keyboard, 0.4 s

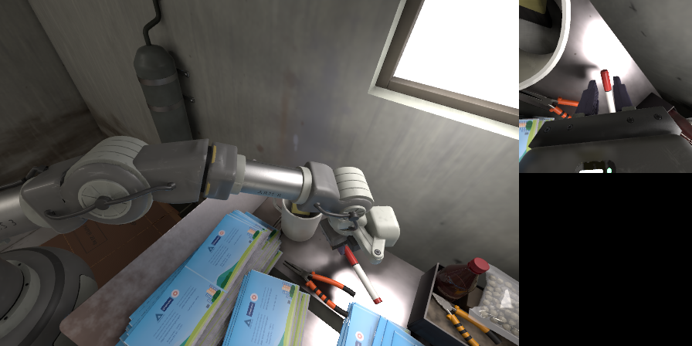R 211 511 271, 30 95 10, 90 -31 30, 29. Camera 1399, 1 71 70, 100 -1 0

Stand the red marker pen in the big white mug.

> d9 f28 w2
